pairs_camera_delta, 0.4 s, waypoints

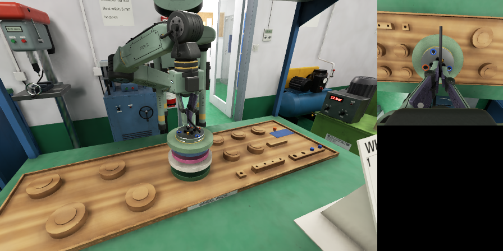R -4 -18 524, 2 89 45, -92 19 -35, 4. Base. Camera 418, -1 -89 -45

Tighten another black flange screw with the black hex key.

position x=+6 y=-5 z=+9 rotation rx=-0.8 ry=-48.3 rz=-24.6 grip=-4 | base forward=+0 left=+0 turn_left=+0.0
